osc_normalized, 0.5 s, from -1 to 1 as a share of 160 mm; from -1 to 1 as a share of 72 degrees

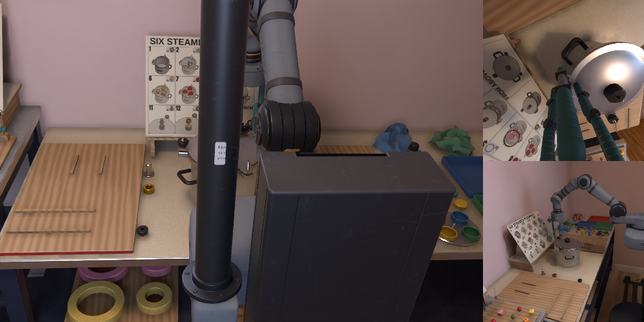R 648 32 181, 1 -1 -100, -93 -36 -1, 43. Base. Camera -600 219 864, 83 -12 -54, -11 -99 7

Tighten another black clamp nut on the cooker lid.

[0.000, -0.004, 0.001, -0.006, -0.001, 0.462, 0.33, 0.000, 0.000, 0.000]
